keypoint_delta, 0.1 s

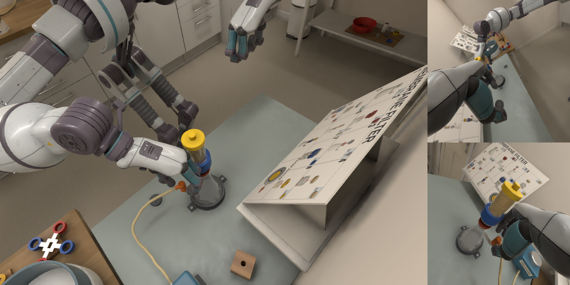R -130 518 262, 11 99 -8, 97 -12 -21, 36, tips 22 30 153, 30 88 155, 6 86 154. L 54 388 573, 0 100 1, 65 -1 76, 20, tips 24 -30 133, 25 -87 135, 9 -54 93. Camera 1525, -7 80 59, 100 9 0

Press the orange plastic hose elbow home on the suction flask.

R500500500504499499495501501t500500500i500498500m500500500 L500500500t500500500i500500500m500500499
